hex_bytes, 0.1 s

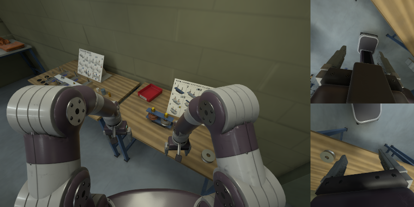R 108 657 310, 0 100 0, -100 0 -1, 94. L -181 589 351, 0 100 0, 100 0 1, 94. Base. Camera 832, 0 69 72, 100 0 0

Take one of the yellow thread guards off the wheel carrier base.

7FD80A8008008008000008037F68038008008000008958C37AA
